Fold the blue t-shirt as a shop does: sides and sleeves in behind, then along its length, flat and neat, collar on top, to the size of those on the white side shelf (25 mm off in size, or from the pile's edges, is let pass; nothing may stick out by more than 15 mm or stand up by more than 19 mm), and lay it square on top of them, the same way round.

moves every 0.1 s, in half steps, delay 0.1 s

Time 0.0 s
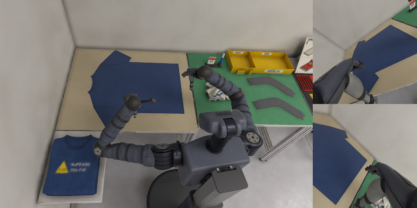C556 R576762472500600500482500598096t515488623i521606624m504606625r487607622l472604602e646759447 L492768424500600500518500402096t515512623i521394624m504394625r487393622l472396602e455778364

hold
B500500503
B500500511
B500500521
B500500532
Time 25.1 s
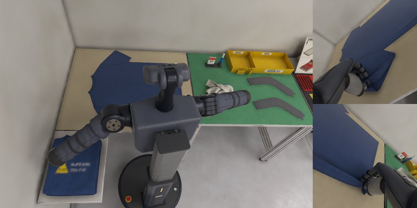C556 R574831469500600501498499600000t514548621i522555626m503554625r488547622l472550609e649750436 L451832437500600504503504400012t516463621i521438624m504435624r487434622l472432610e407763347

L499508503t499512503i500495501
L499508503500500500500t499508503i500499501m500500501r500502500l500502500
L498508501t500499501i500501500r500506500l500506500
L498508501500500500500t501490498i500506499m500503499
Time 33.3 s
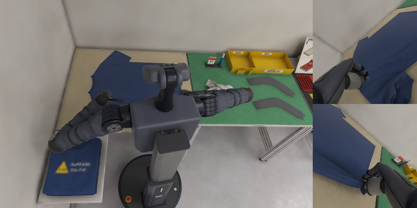C556 R574820476500600500498500600000t514548621i522555626m503554625r488547622l472550609e650745437 L450804457500600509503509400000t515440616i522453622m504450623r487449622l472447609e402765364

L503510483498500501500t503499499i498503498m501501499r500498500l500498500
L504514478497500499500t501518506i499492501m500492501r500489500l499492501
L505518475497500499500t501524508i499490503m500492502r500493500l500493500
L505522475497500499500t501529508i500484503m500486502r500488500l502491500
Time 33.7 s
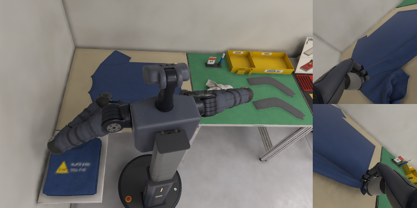C556 R574820476500600500498500600000t514548621i522555626m503554625r488547622l472550609e650745437 L451807453500600508503508400000t514441615i522452622m504449623r487443622l471443609e402764361

L506524474497500499500t501526509i501487504m500491503r500497500l501495500
L507526471497500499500t501532509i500480503m500488502r500491500l500491500
L506526469496500501500t500540510i501473504m499477503r500485500l500487501
L506526469t500539510i501476505r500485500l500487500
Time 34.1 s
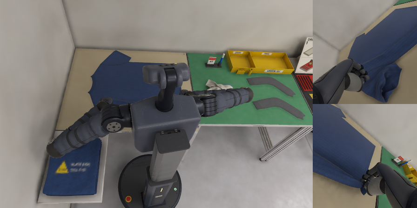C556 R574820476500600500498500600000t514548621i522555626m503554625r488547622l472550609e650745437 L452812447500600505503505400000t514443614i521451620m504446622r487434622l472433609e403763357

L506528469t500538510l500489500
L504530471497500499500t501515502i499490501m501493501l500494499
L503530476m501497500
L503528483
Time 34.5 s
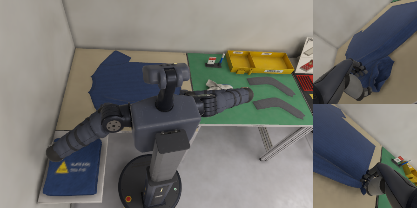C556 R574820476500600500498500600000t514548621i522555626m503554625r488547622l472550609e650745437 L453819441500600504503504400044t514483624i522424626m503423625r487422622l472420609e404762351

L502528489t501501500
L500526493
L501520494
L501512497
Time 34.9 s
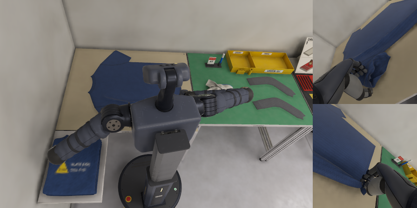C556 R574820476500600500498500600000t514548621i522555626m503554625r488547622l472550609e650745437 L454825438500600503503503400047t515484625i521422626m504422625r487421622l472419609e406763348

hold
L500500500
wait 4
L499504503
L498512504
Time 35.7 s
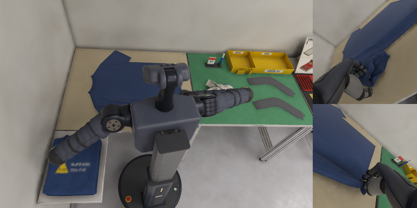C556 R574820476500600500498500600000t514548621i522555626m503554625r488547622l472550609e650745437 L454826438500600503503503400047t515484625i521422626m504422625r487421622l472419609e407764348

L499514506
L498516504
L498510504
L498506501
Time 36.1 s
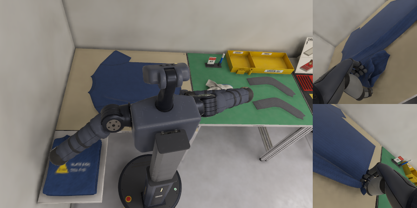C556 R574820476500600500498500600000t514548621i522555626m503554625r488547622l472550609e650745437 L453829439500600503503503400047t515484625i521422626m504422625r487421622l472419609e408765348

L500506500
hold
L500502500
L500502500
